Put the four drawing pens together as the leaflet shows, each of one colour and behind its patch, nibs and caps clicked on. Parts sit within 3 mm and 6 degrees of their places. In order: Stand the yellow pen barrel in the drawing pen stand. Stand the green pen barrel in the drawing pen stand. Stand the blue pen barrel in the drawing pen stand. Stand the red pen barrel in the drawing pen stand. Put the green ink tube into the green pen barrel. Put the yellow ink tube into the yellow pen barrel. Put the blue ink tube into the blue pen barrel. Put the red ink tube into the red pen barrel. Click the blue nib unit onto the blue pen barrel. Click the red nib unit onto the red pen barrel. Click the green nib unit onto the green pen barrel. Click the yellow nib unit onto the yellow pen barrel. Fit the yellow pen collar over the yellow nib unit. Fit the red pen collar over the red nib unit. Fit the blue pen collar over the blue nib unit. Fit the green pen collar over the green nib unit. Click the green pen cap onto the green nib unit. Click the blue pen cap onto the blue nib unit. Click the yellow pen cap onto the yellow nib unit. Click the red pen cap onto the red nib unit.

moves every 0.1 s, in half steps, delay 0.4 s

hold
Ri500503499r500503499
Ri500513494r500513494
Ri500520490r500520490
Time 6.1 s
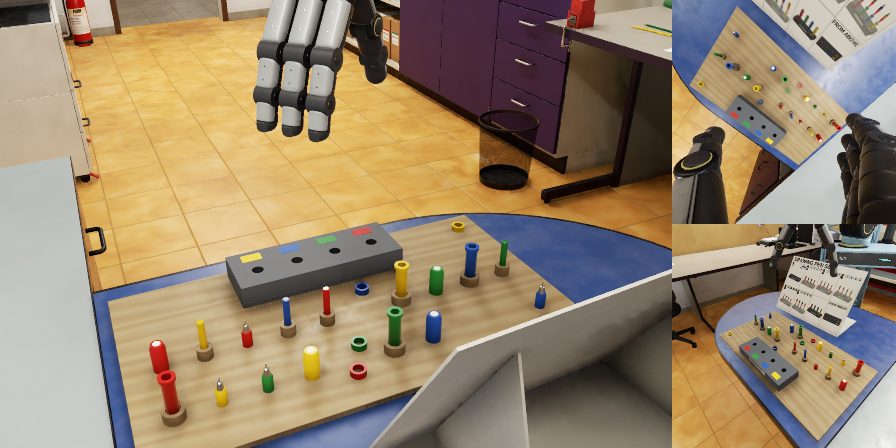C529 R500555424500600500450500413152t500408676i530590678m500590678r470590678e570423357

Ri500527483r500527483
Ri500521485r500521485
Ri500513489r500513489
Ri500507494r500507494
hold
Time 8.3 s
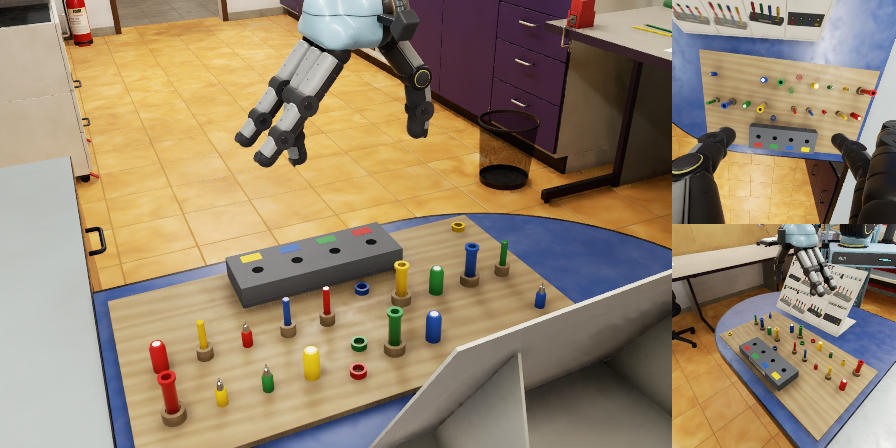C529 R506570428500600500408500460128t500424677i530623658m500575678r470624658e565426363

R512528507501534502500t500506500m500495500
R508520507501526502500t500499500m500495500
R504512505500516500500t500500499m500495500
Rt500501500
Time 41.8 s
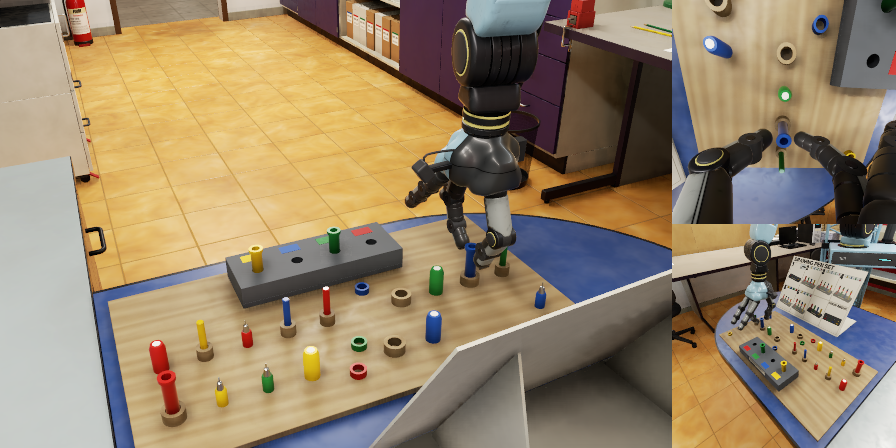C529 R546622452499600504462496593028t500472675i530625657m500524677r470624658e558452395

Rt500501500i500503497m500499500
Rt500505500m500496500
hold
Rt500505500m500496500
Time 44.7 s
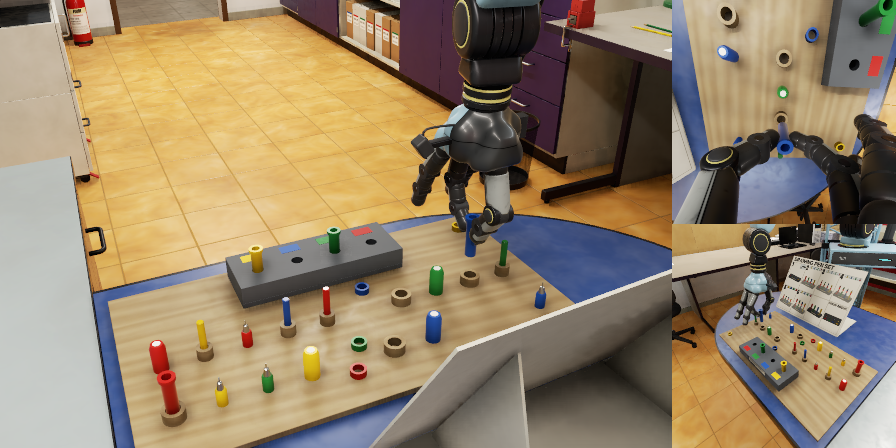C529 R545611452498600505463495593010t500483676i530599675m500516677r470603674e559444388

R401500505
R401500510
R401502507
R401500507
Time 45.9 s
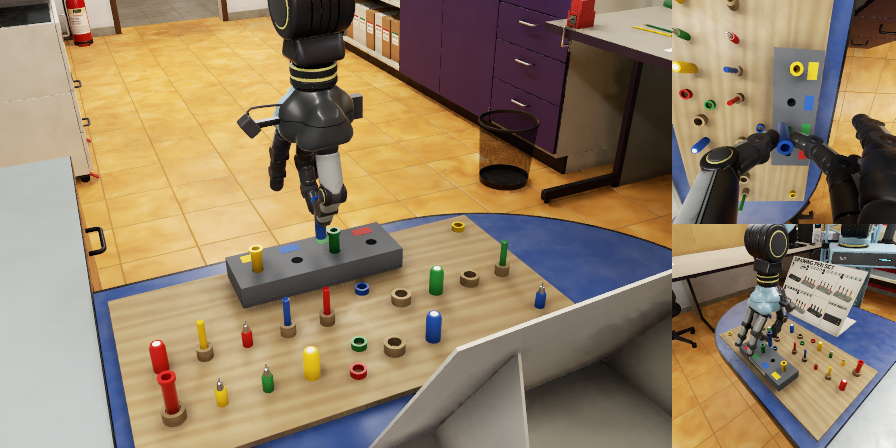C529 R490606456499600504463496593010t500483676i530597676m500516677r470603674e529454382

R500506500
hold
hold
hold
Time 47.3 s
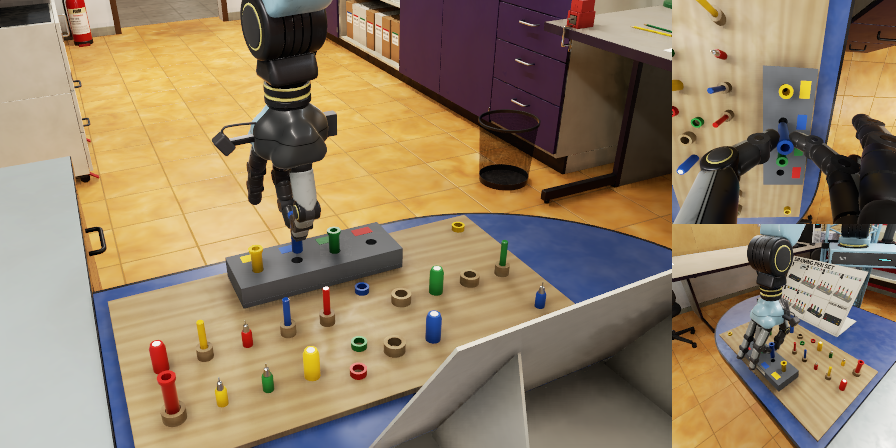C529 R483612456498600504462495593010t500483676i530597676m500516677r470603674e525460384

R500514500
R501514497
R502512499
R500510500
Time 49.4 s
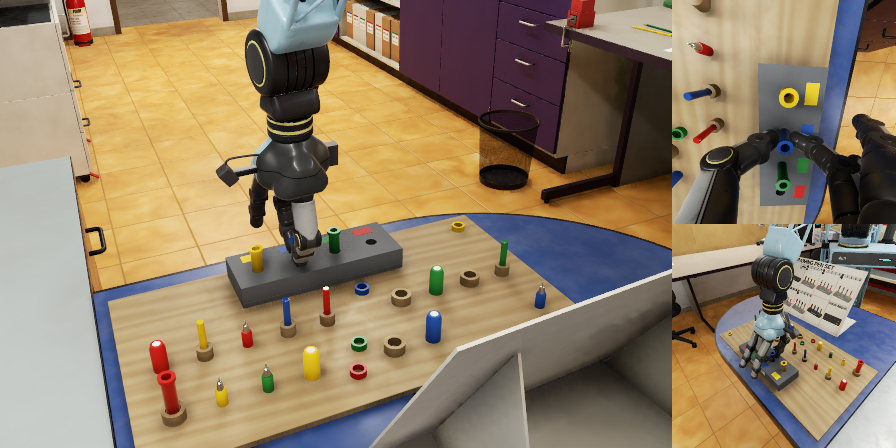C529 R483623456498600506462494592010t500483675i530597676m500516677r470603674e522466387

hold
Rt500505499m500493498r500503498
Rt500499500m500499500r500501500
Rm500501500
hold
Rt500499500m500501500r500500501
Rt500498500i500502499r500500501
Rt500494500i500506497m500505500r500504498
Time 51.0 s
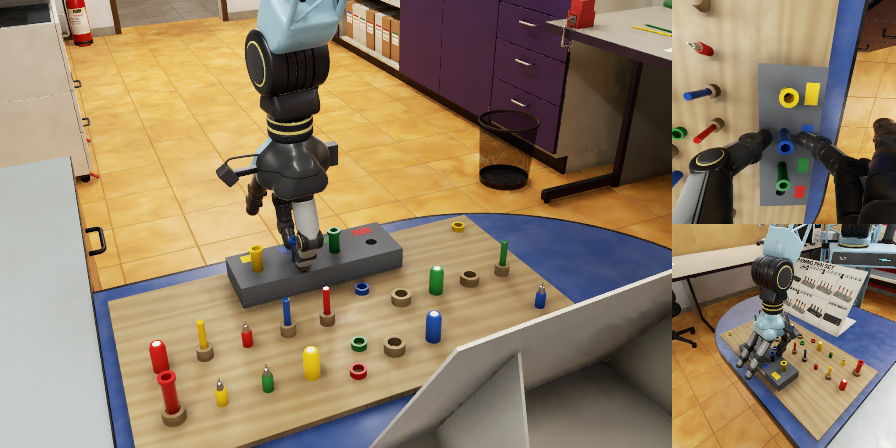C529 R483623456498600506462494592031t500472676i530618662m500526678r470617664e522466387

hold
Rr500505496
R500498500r500505496
R498488501
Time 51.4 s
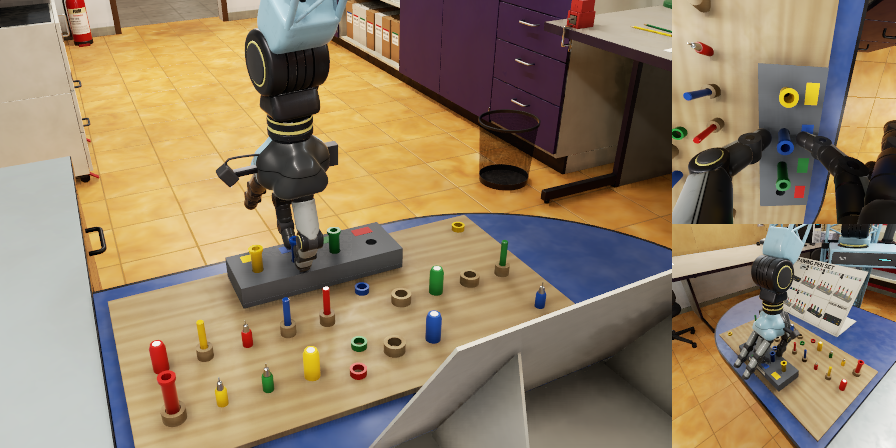C529 R483623456498600506462494592032t500471676i530625657m500526678r470620661e522466387

R498474501r500501499
R498458501r500501499
R497448495498498501500
R489448477498492501500
R480454454500484500500
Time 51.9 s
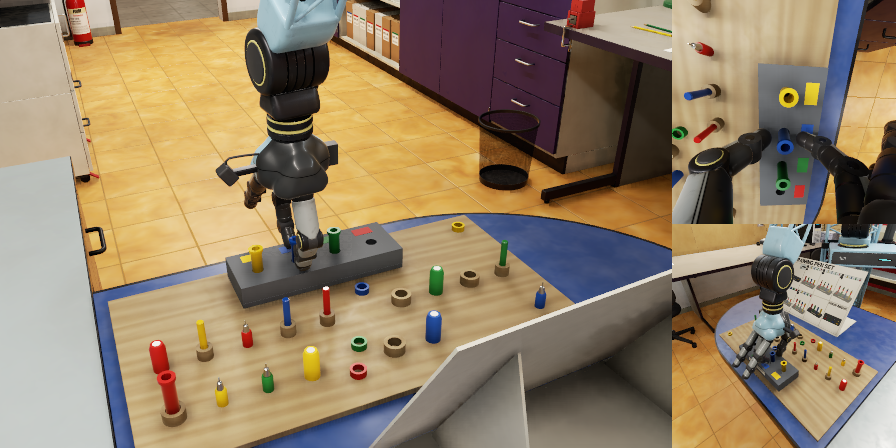C529 R483623456498600506462494592032t500471676i530625657m500526678r470624658e522465387

R471472430499480498500
R466488419499480498500
R461500414499480498500
R459500413500480500500m500501500
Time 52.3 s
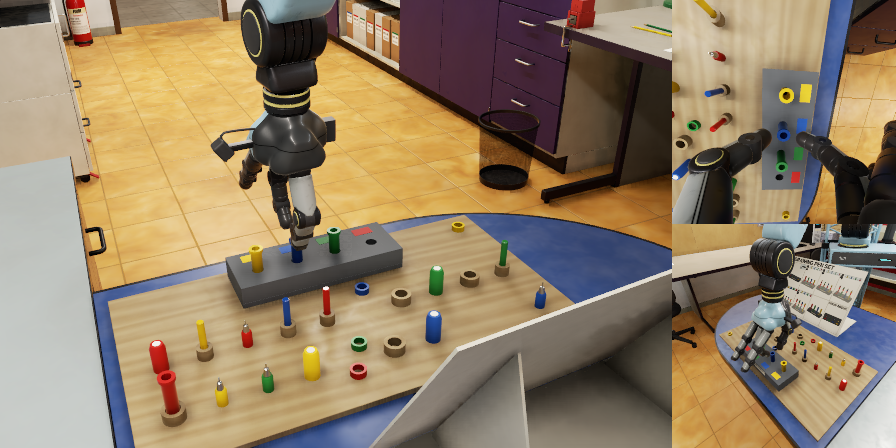C529 R482613455497600505461494592032t500471676i530625657m500526678r470623658e525459383

R459498413500478500500
R459498415499478498500
R459502415497480499500
R459504415497480499500
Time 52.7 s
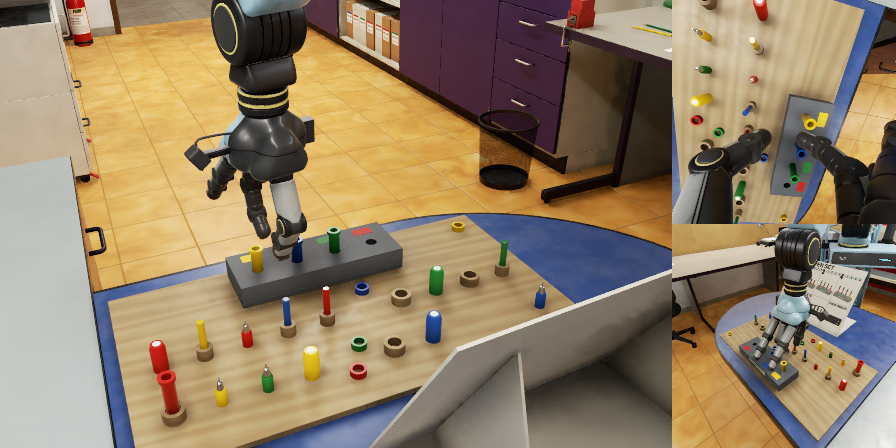C529 R475609440497600505448494585032t500471676i530625657m500526678r470623658e524453375

R460500417500480500500
R459498415500480500500
R459498415500480500500
R463500418499480498500t500499500
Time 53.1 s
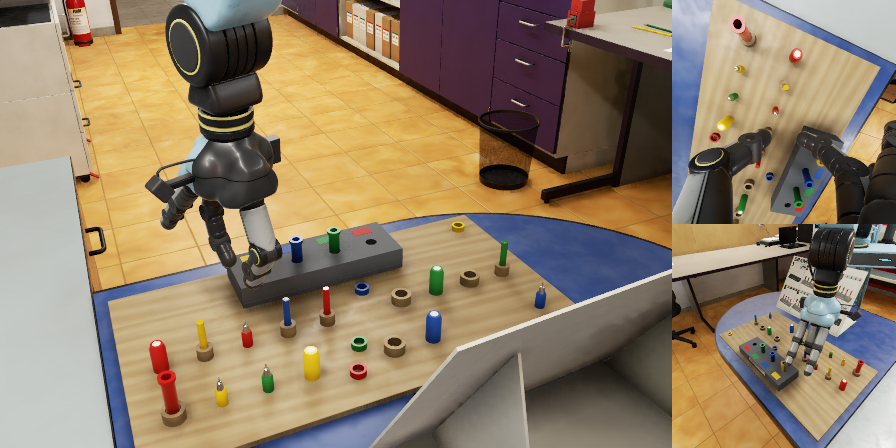C529 R467609422497600504436495577033t500471676i530625657m500527678r470623658e520450367

R463500422499478498500
R464500429498478501500
R472510447498480501500
R484522466500480500500
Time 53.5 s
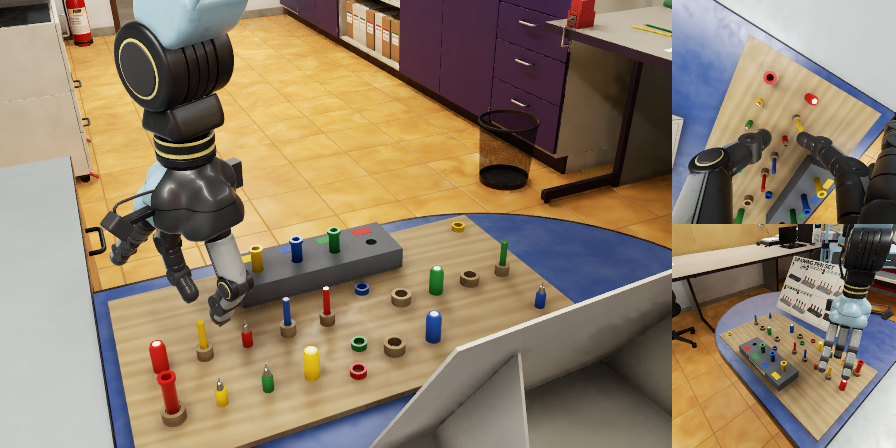C529 R460609407496600504427494568033t500471676i530625657m500527678r470623658e517448359

R492528484499480498500
R497522495500482500500
R503512501498488501500
hold
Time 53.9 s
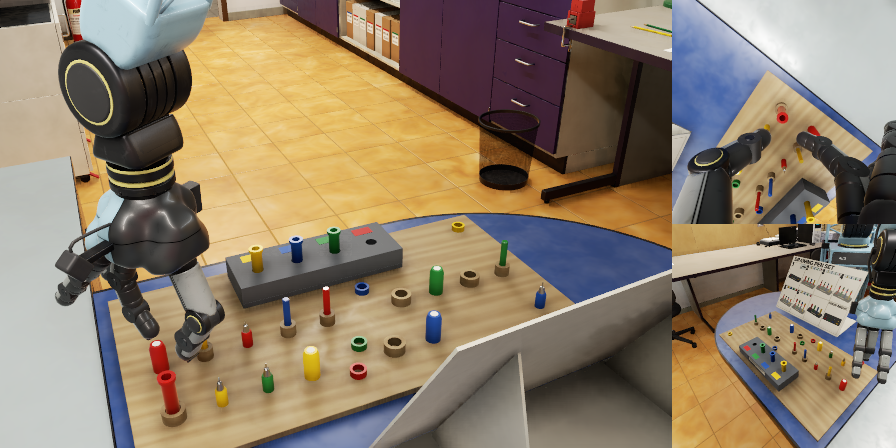C529 R452610391496600503416495555034t500470676i530625657m500527678r470623658e514447353

hold
R501500502
hold
hold
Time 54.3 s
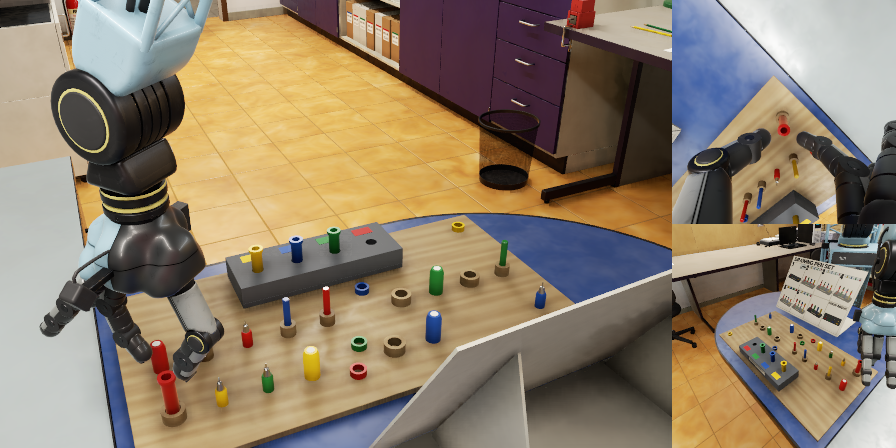C529 R451614388496600502410496544034t500470676i530625657m500527678r470623658e512450355

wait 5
R498506501
R499512503t500501500
R499520503m500499500
R498524501t500502500
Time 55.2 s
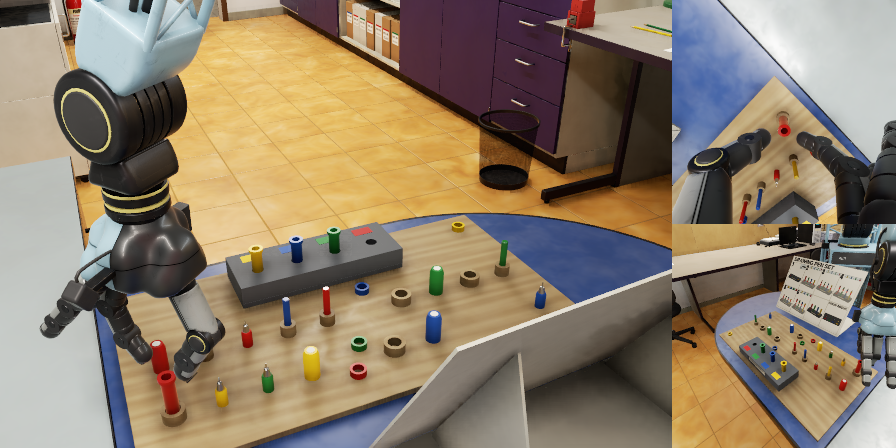C529 R451614389496600502410496544034t500470676i530625657m500527678r470623658e512450356

R500526500t500503499i500499501m500497499r500501499
R500528500t500505499i500495504m500492498r500498501
R500526500t500501500i500500499m500499500r500502498
R500526500t500503499i500499500m500496499r500502498
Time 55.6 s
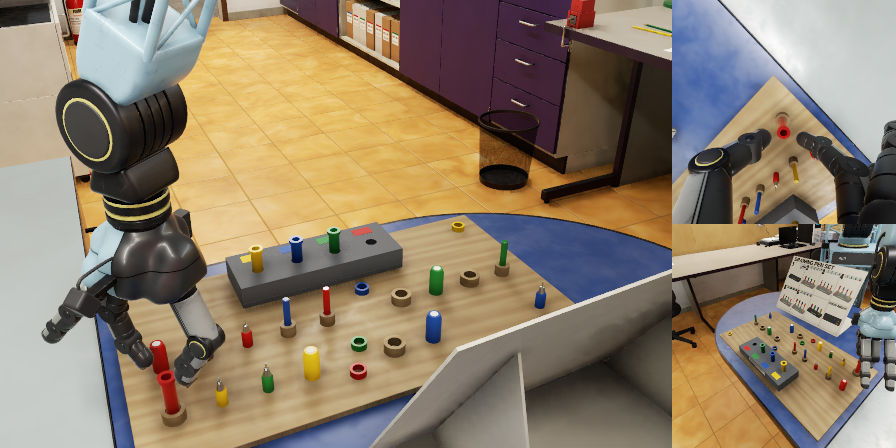C529 R451616389496600502410496544033t500471676i530625657m500527678r470623658e511452357

R500522500t500499500i500503497m500503501r500505496
R502516499i500502499r500505496
Rt500498501
hold
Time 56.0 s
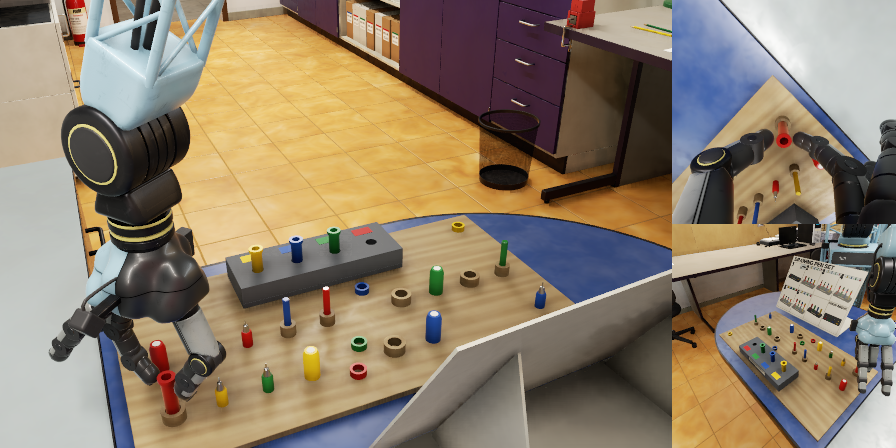C529 R451623389496600502410496544025t500474675i530622659m500523677r470620661e508455358

R500500500
Rt500503500m500497500
Rt500505500m500496500
Rt500505500
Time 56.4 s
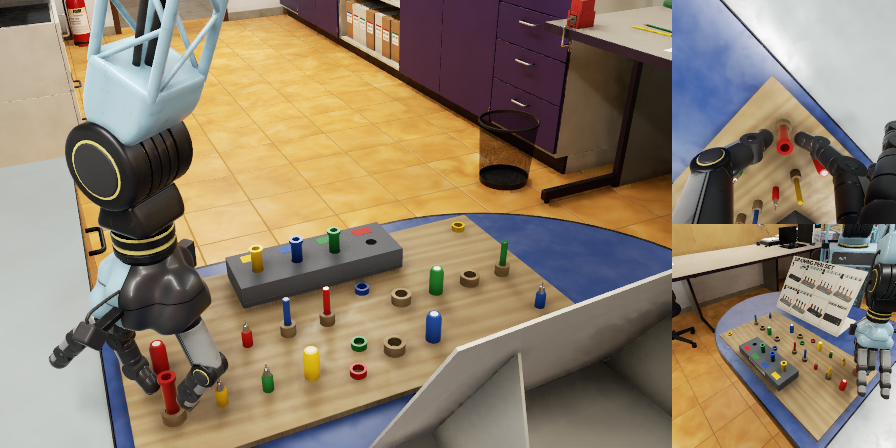C529 R451625389496600502410496544029t500473676i530625657m500525678r470623658e506457359

Rt500505500m500496500
Rt500505500m500496500
Rt500505500m500496500
Rt500505500m500496500
Rt500505500m500496500
Rt500502499m500497499r500501499
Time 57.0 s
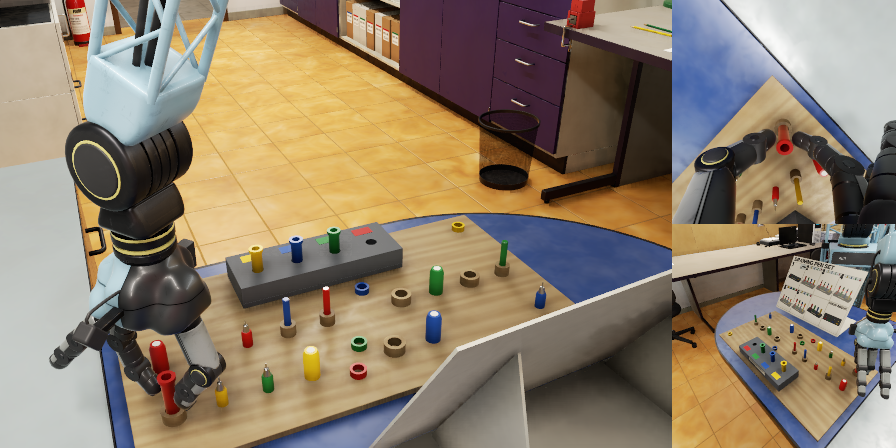C529 R451625389496600502410496544020t500478676i530624657m500521678r470623658e506457359

Rt500505497i500496503m500491496r500498501
Rt500508496i500493506m500485494r500494505
Ri500492506r500492507
Rt500509497i500492506r500493505
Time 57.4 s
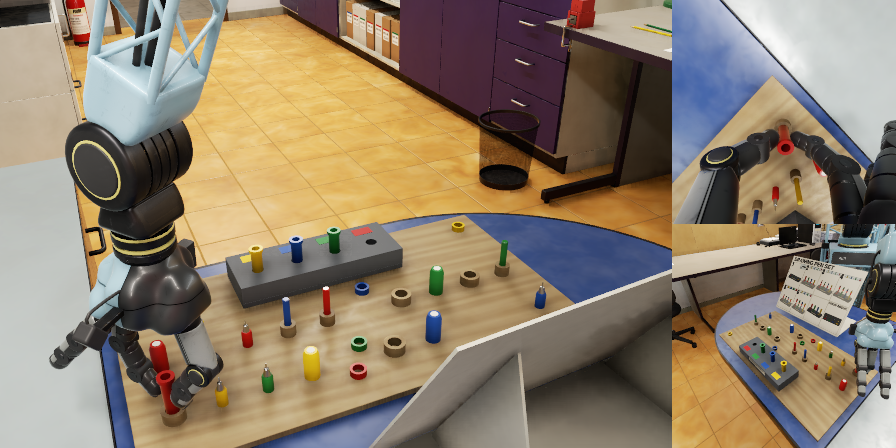C529 R451625389496600502410496544012t500482676i530624657m500518678r470623658e506457359

R500498500i500492506r500495504
R500488500i500492505r500495503
R500476500i500492505r500494504
R498460501i500492505
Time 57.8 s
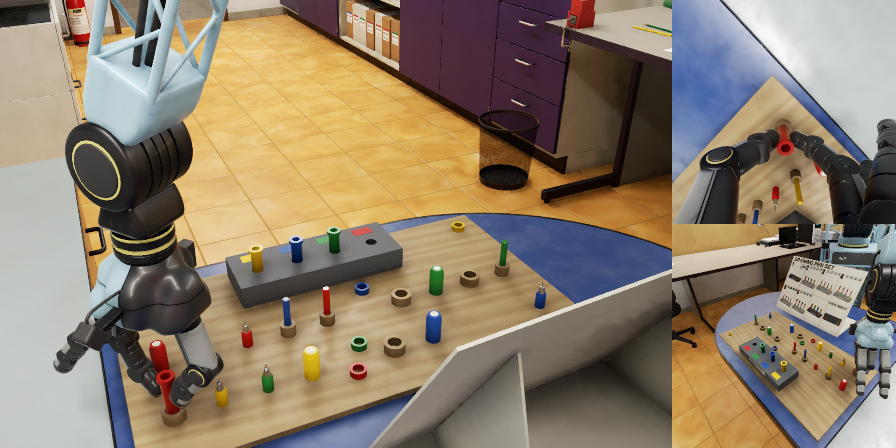C529 R451625389496600502410496544010t500483675i530620661m500516677r470616664e506457359

R498448501i500492505r500495503
R498432501500506500500i500492505
R502422504500514500500
R517430521500518500500i500496502r500498501
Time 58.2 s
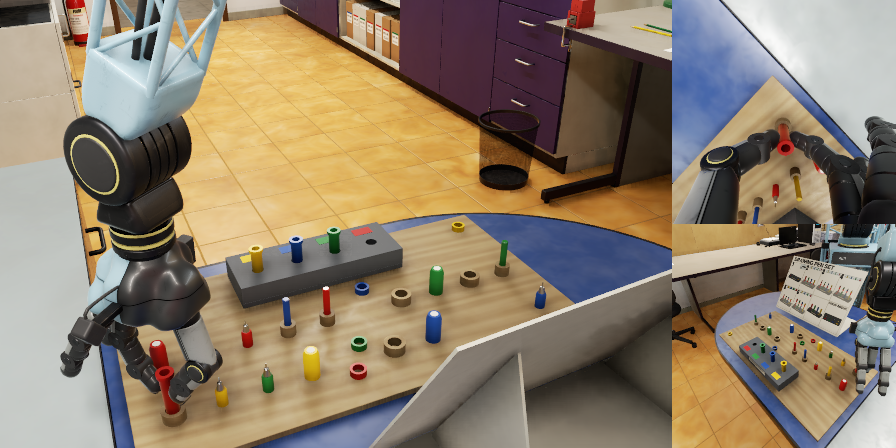C529 R451623389496600502410496544010t500483675i530608669m500516677r470608670e507456359

R536450543499516498500
R550476563499516498500
R552490572500518500500i500499500r500498501
R555500573500518500500
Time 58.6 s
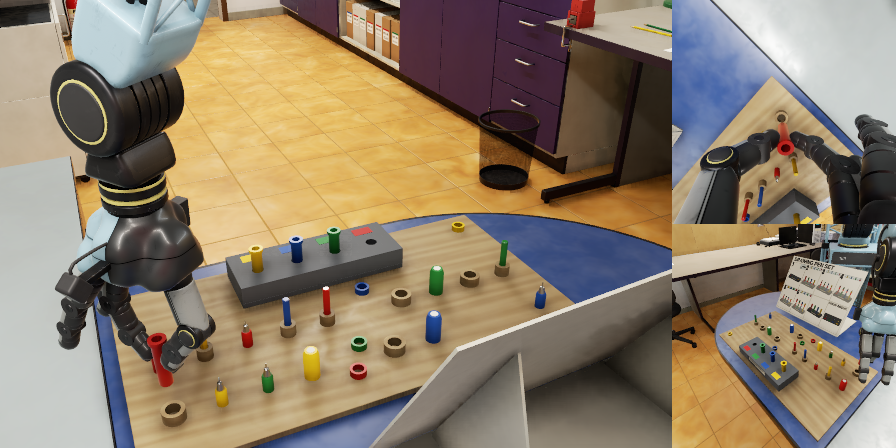C529 R450612389496600502411495546010t500483675i530600674m500516677r470604673e513448354

R557502573499518498500i500498500r500498501
R559502572499516498500
R558500570500516500500
R558500570502516499500
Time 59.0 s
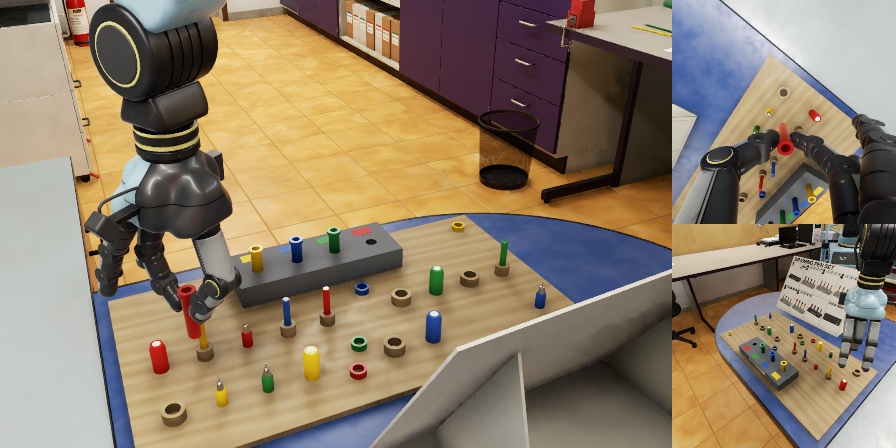C529 R458604398496600502418495557010t500483675i530597676m500516677r470602673e520444357

R556500571502518499500t500508497r500498501
R556500571500518500500
R558498574500518500500
R558498574500518500500
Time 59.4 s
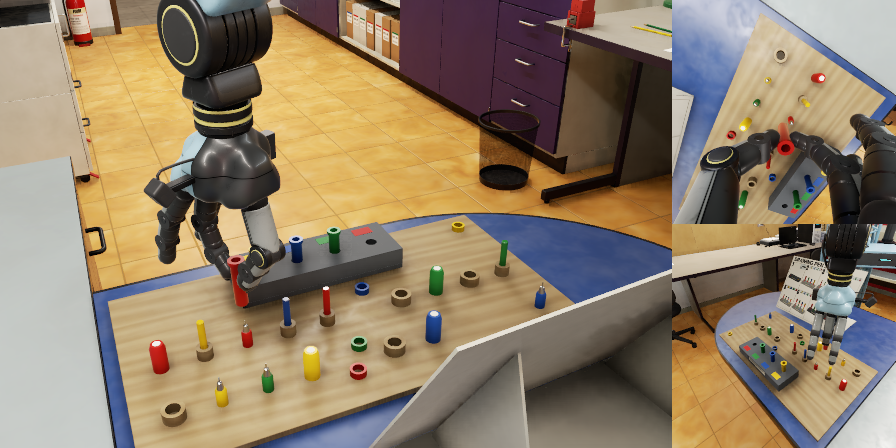C529 R471604415497600502426496567010t500483675i530594676m500516677r470600674e526444364

R555500573502516499500
R557500573502516499500
R555498573500518500500
R556500571500518500500
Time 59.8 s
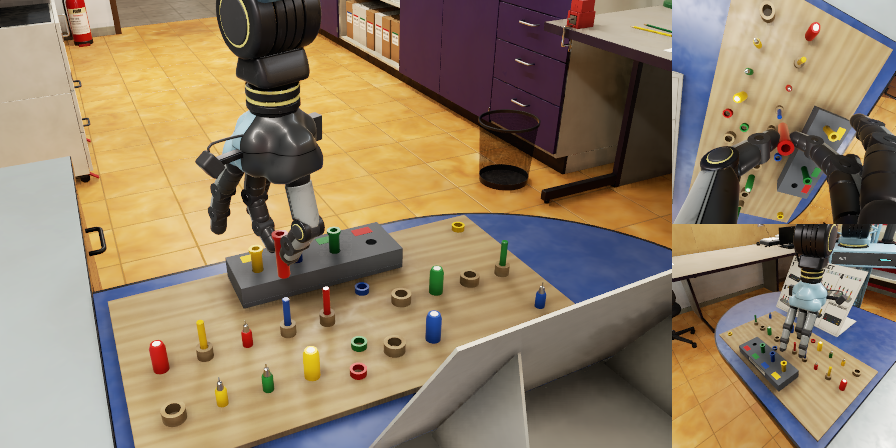C529 R483604429497600503435496576010t500483675i530594676m500516677r470599675e530445370

R556500571501516502500
R560500571502516499500
R561500573502518499500
R552508566500518500500
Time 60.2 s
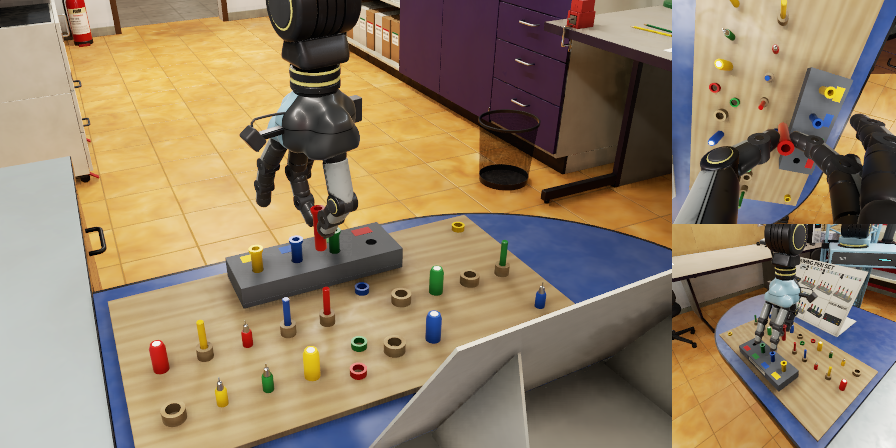C529 R494604444498600503445496583010t500483675i530594676m500516677r470599675e535447377

R541516558501516502500
R526528536500510500500
R510538517
R500534504
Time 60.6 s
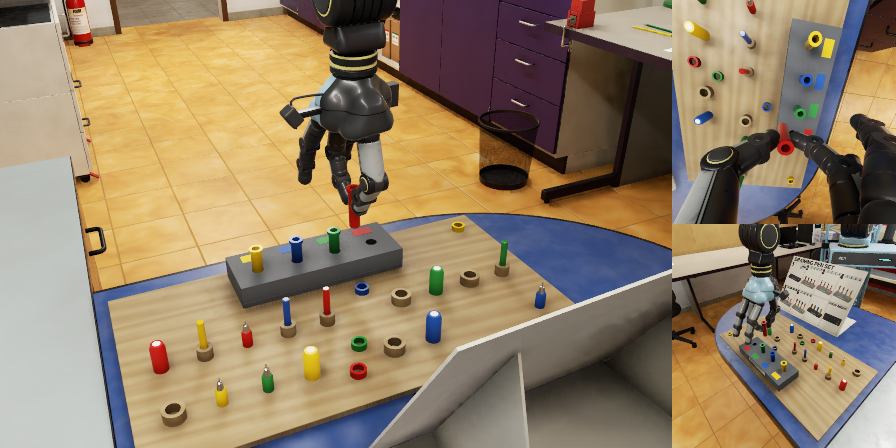C529 R506604459499600504455496589010t500483675i530594676m500516677r470599675e540450384

R498524501
R498510501
hold
hold
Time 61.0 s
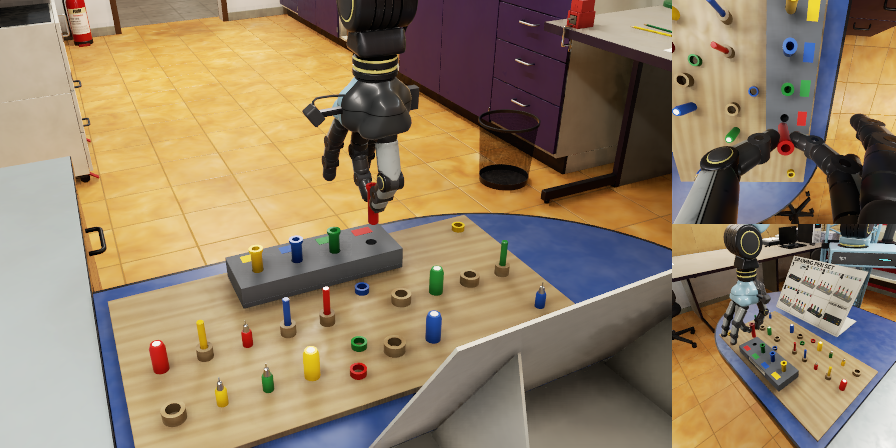C529 R512609467498600503462496593010t500483675i530594676m500516677r470599675e541455391

hold
hold
hold
hold
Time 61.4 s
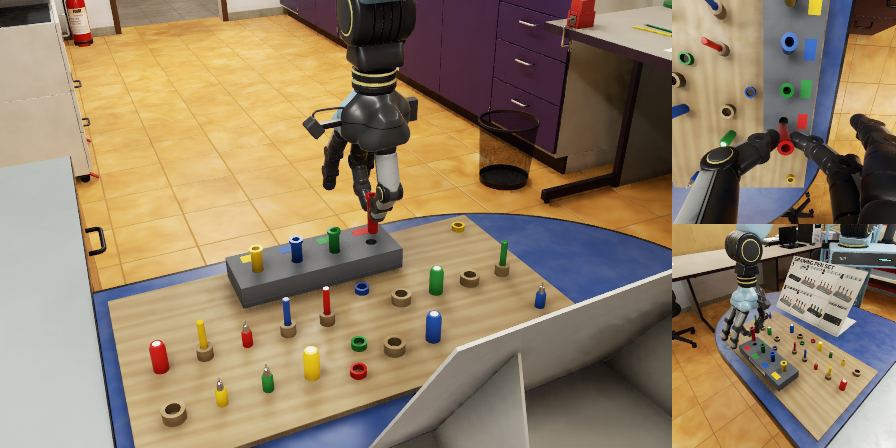C529 R512612468498600504462496593010t500483675i530594676m500516677r470599675e540457392

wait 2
R499502498
R497506499503500501500
R496510497504500503500
R497512499504500503500
R497512499
R497512499
R497512499
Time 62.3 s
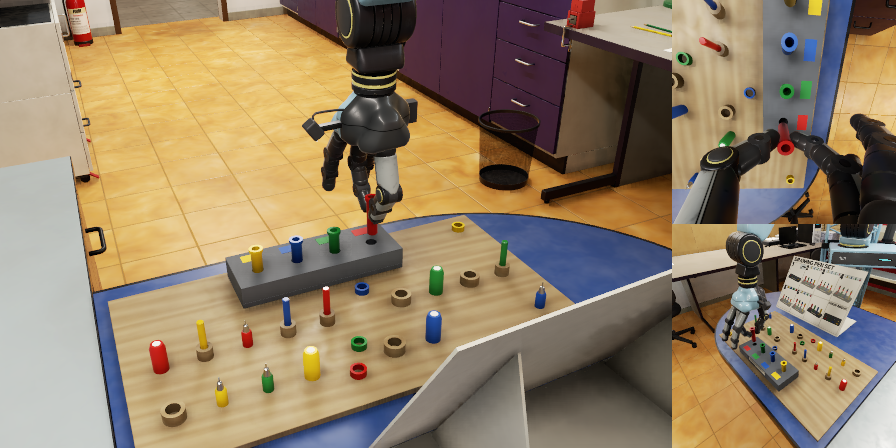C529 R511613467498600505462495592010t500483675i530594676m500516677r470599675e540457392

R500512500
R500512500
R499510498
R499510498
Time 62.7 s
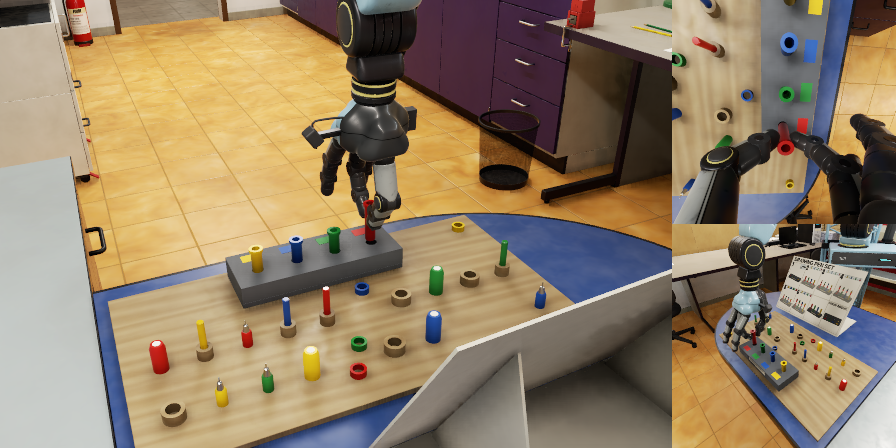C529 R511615467497600506462493592010t500483675i530594676m500516677r470599675e540458393

R500512500
R502514499
R502514499
R499512498
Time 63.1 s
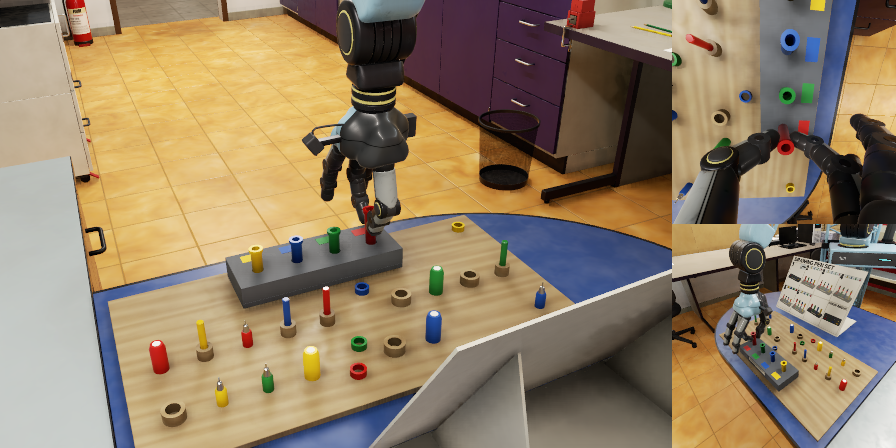C529 R511618467497600506462493592010t500483675i530594676m500516677r470599675e539460394

R498510501
R500510500
R500508500
R500508500
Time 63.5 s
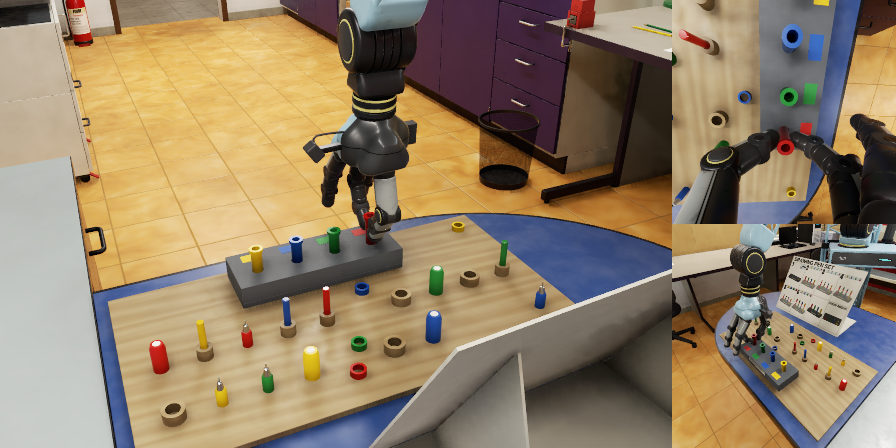C529 R511620467497600506462493592010t500483675i530594676m500516677r470599675e539461395

R500506500
R500500500
hold
hold
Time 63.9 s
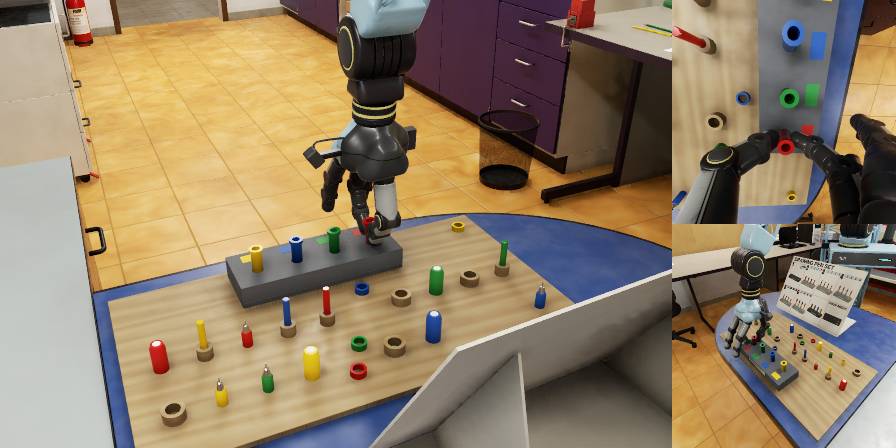C529 R511622467497600506462493592010t500483675i530594676m500516677r470599675e538462396

hold
hold
hold
Rt500507497m500487495r500499500
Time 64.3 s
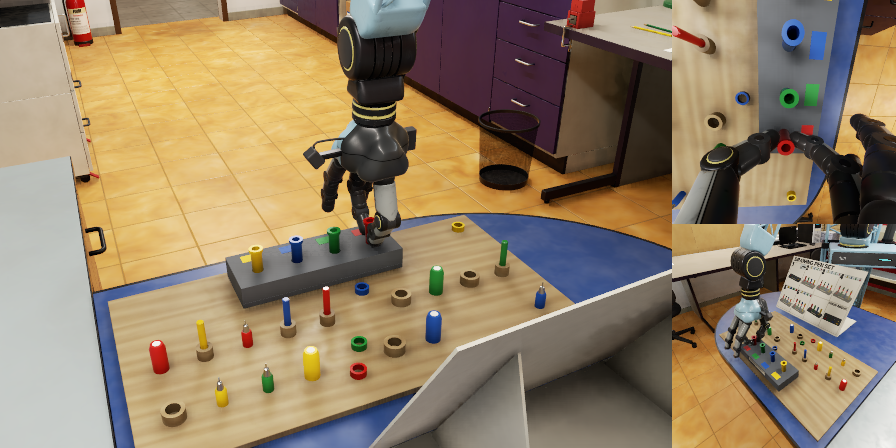C529 R511623467497600506462493592010t500483675i530594676m500516677r470599675e538463396

Rt500503499m500494498
Rt500499500m500500501r500501500
Rm500501500r500501500
Rt500499500
Rt500499500m500501499
Rt500498500i500502499m500502500r500501499
Rt500493500i500507497m500506500r500506497
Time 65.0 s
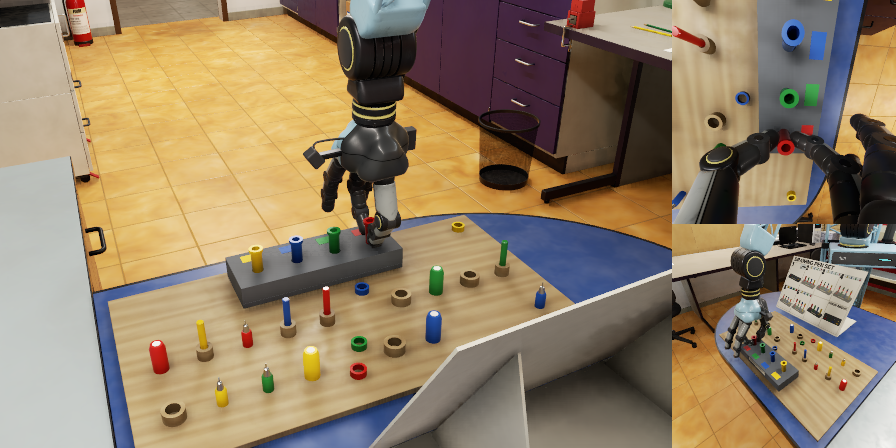C529 R511622467497600506462493592012t500482676i530594676m500517678r470599675e538463396

Rt500490500i500518490m500508500r500514491
Rt500492500i500520488m500506500r500515490
Ri500519487r500513491
Ri500513491r500513490
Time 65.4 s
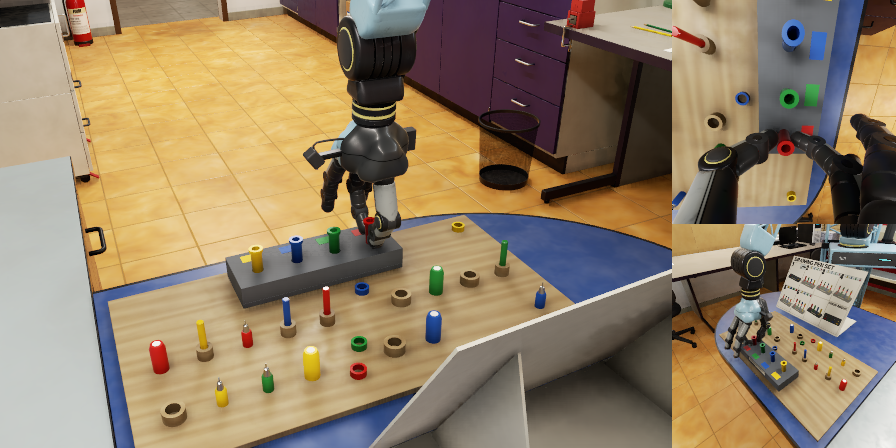C529 R511623467497600506462493592016t500480676i530595675m500519678r470599675e538463396

hold
Ri500504497r500506495
Rr500503497
Ri500501499
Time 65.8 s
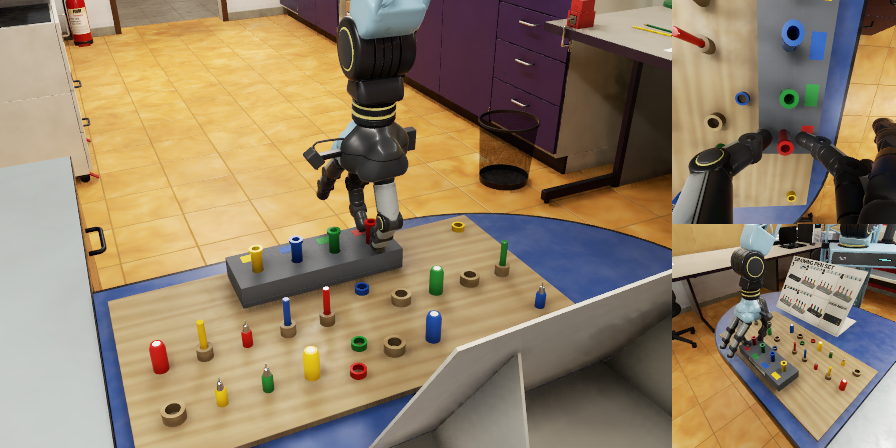C529 R511623467497600506462493592031t500472676i530618662m500526678r470616664e538463396

Rr500501499
hold
R500496500i500502498
R499486498i500502498
R499474498
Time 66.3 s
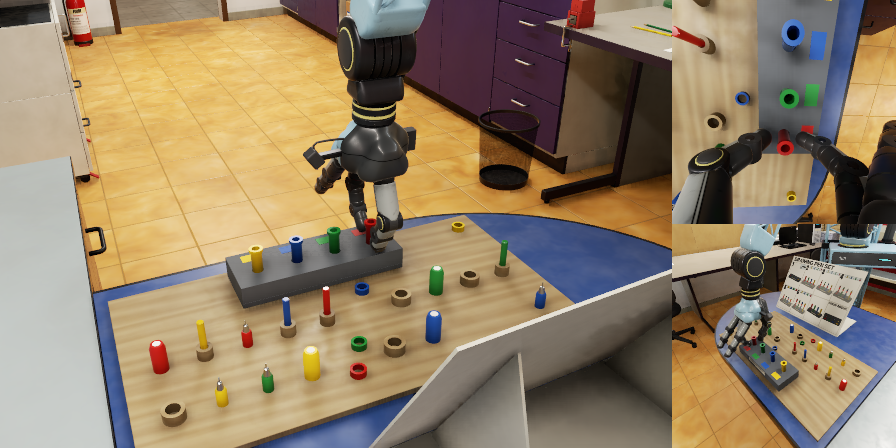C529 R511623467497600506462493592032t500471676i530624658m500526678r470624657e538463396

R500460500
R508452498i500503497
R527450492
R549458487i500502498
R570476484t500503499i500501499m500495499r500498502
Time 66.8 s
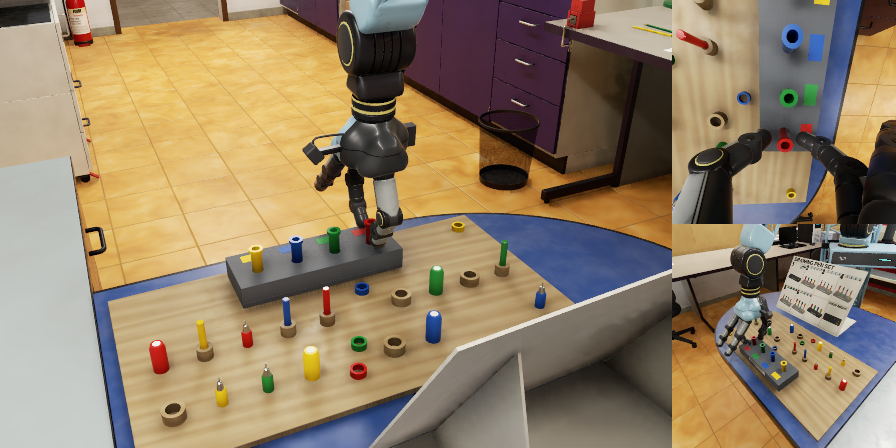C529 R510620467497600506462493592032t500471676i530623659m500526678r470625657e539461395

R581494484t500502500i500502498m500499500r500500501
R584500482t500502499m500497499r500499501
R587500483t500499501m500501501r500500499
R587500483t500500501m500500501
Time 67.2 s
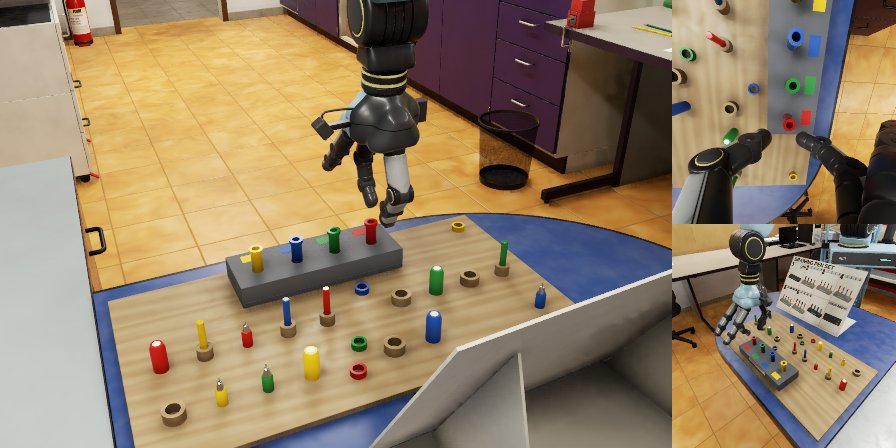C529 R514612466497600506462493592032t500471676i530623659m500526678r470625657e543454391

R587500483t500503499i500501499m500495499r500501499
R584500480t500502500i500503497m500499500r500504496
R581500479t500503499i500503497m500496499r500504496
R575502482t500500501i500505495m500502501r500506494
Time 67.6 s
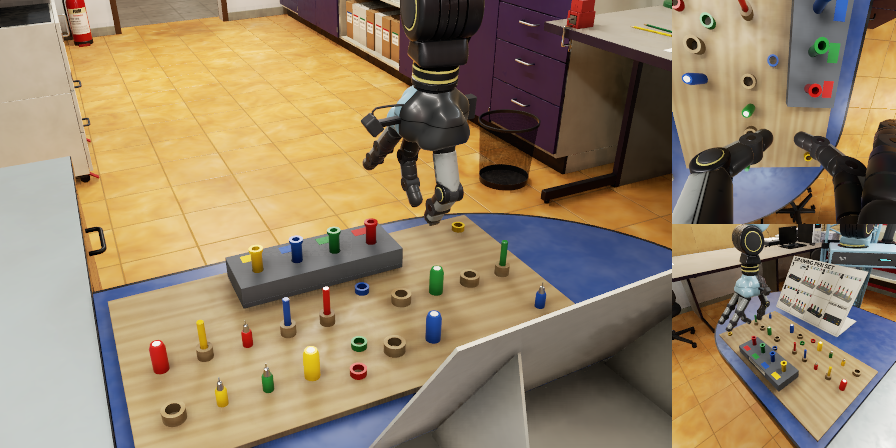C529 R532610462497600506462493592027t500473675i530621660m500524677r470622659e553449390

R565508487r500505496
R542522491
R522532494t500501500m500501500r500505496
R505530497m500499500r500502498
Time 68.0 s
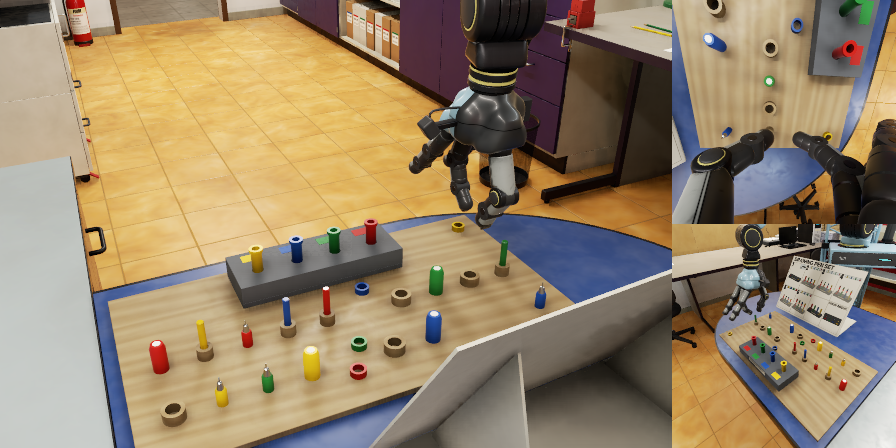C529 R549610458497600506462493592024t500475675i530620661m500522677r470620661e564445390

R500520500m500499500
hold
hold
Rr500503497
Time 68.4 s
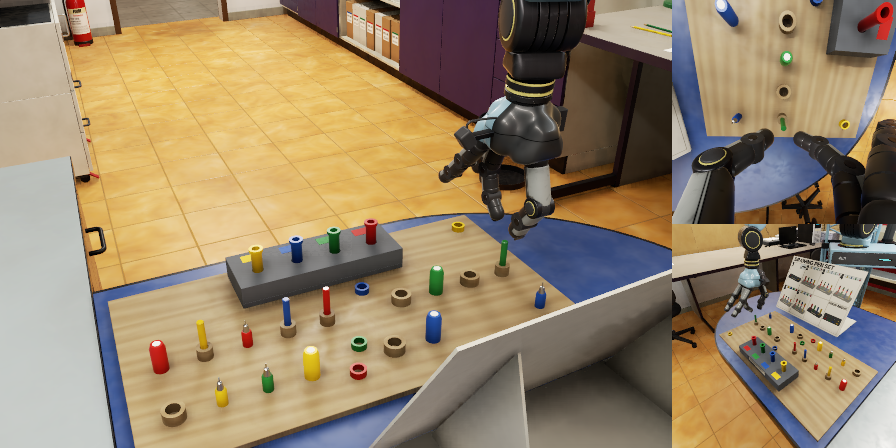C529 R559614456497600506462493592025t500474676i530621661m500523678r470624657e569446393

R502500499
hold
R500500500
hold
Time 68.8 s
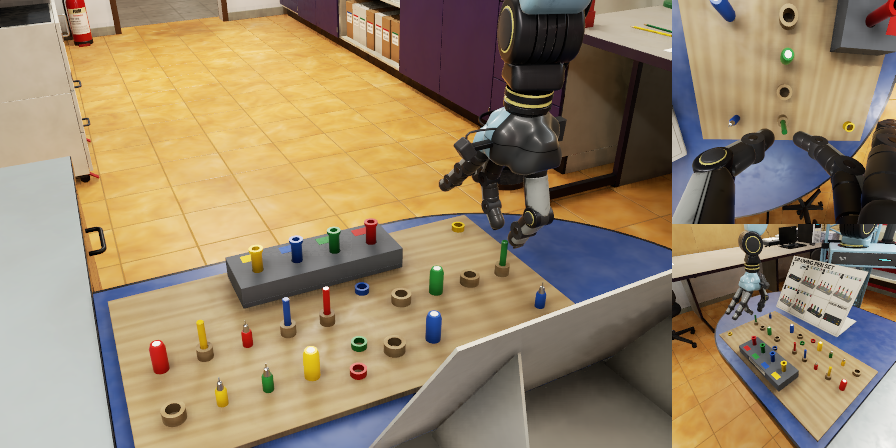C529 R559616456497600506462493592024t500475676i530621661m500522678r470622659e569447394

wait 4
R500506500
R499512503i500504496r500502498
R499520503t500501500i500505496m500499500r500503497
R499524503t500502500i500504496m500498500r500503498
R500526500t500503499i500503497m500496499r500502498
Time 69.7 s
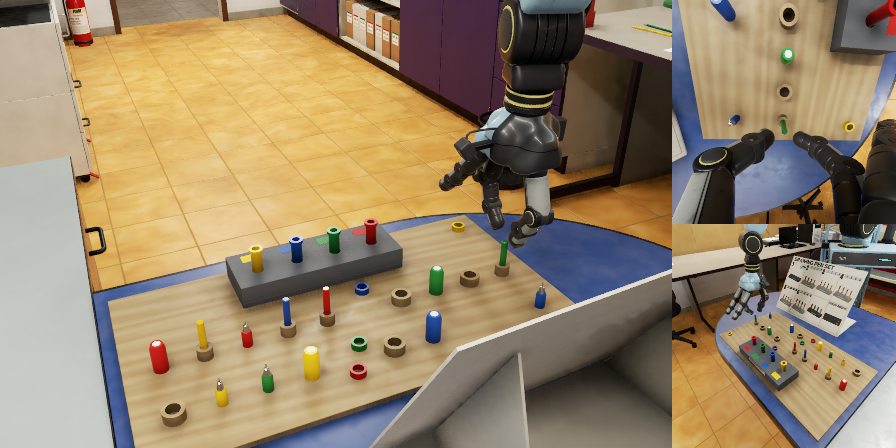C529 R559616456497600506462493592024t500475676i530621661m500522678r470622659e569447394

R500524500t500501500i500503497m500499500r500502498
R500520500t500501500i500503497
R500514500i500503497
R500508500
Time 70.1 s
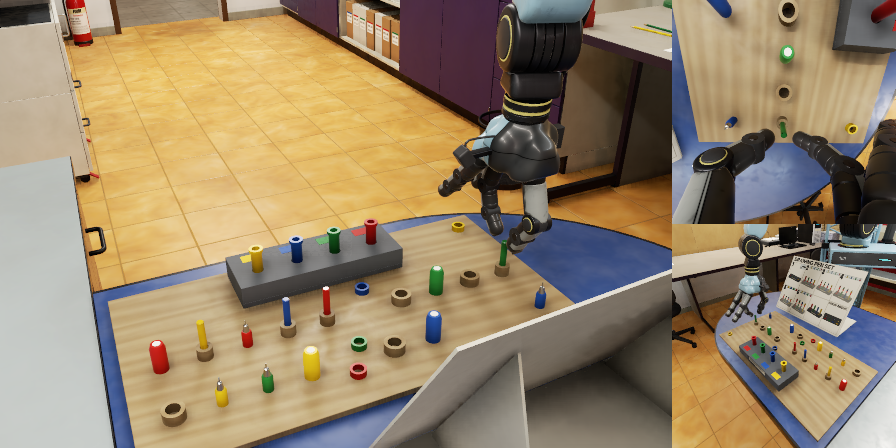C529 R559620457497600506462493592022t500476676i530621660m500521678r470623659e569450397

R500502500502500499500i500503497
Ri500503497
Rt500502500i500506494m500499500
Rt500505500m500495500
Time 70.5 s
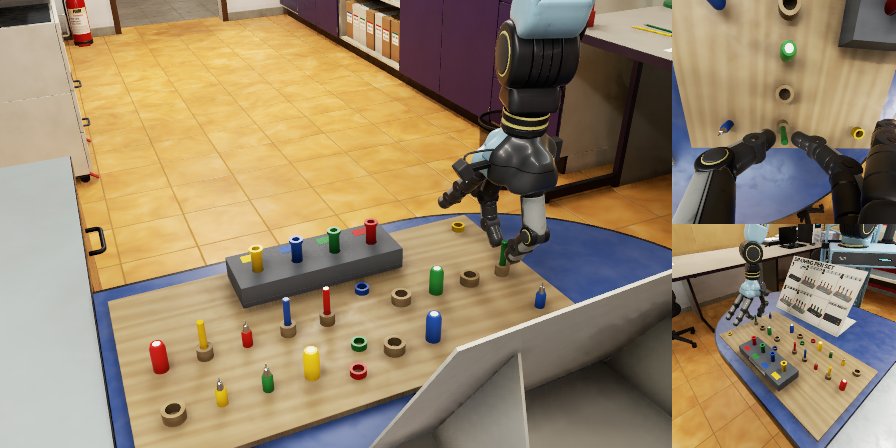C529 R559624457497600506462494592020t500477676i530620661m500520678r470624657e568453400

hold
Rt500505500m500495500
Rt500505500m500495500
Rt500505500m500495500
